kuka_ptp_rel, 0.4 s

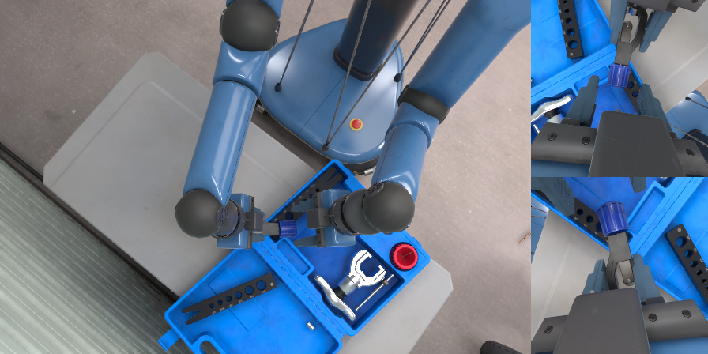R joints -25 55 44 22 -101 -98, 616 122 125, -20 31 -93, 81 59 2, 36. L joints 8 17 115 26 -110 -43, 562 191 160, 37 -36 -86, -75 -66 -5, 54. Torso joints 655. Camera 643 166 1015, -13 -10 -99, -62 79 0

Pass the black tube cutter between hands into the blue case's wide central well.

R: PTP_REL {A1 0.02, A2 0.31, A3 -0.62, A4 -0.06, A5 0.13, A6 -0.22}
R: GRIP(0.1)
L: PTP_REL {A1 -1.51, A2 -1.17, A3 -3.19, A4 -1.48, A5 4.49, A6 -0.55}
